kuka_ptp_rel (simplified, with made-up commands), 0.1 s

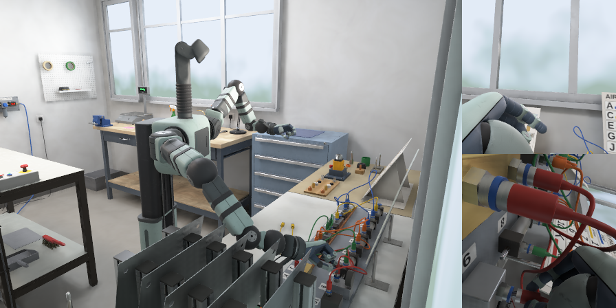R joints 90 41 22 56 -43 -3 -116, 690 -354 82, 82 -17 -55, 33 92 20, 0, tips 7 31 103, 15 49 106, 6 37 55, -8 35 49. L joints 166 46 -55 118 -75 -1 -23, 446 382 319, 55 -72 -41, -81 -37 -45, 16, tips 13 -19 104, 13 -59 105, 6 -37 62, -8 -34 55. Torso joints 788. Base. Camera 670 -1214 632, -31 92 -25, 95 32 -1

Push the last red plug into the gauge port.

R: PTP_REL {A1 0.24, A2 0.01, A3 -0.10, A4 0.34, A5 0.07, A6 0.16, A7 -0.14}
R: GRIP(11.0)
R: SET_thumb({thumb_x 0.2, thumb_y -3.5, thumb_z 0.9})
R: SET_index({index_x -0.3, index_y 3.7, index_z 0.3})
R: SET_ring({ring_x 0.0, ring_y -1.4, ring_z 1.8})
L: PTP_REL {A1 0.06, A2 0.08, A3 -0.17, A4 -0.05, A5 -0.11, A6 -0.12, A7 -0.01}
L: GRIP(16.9)
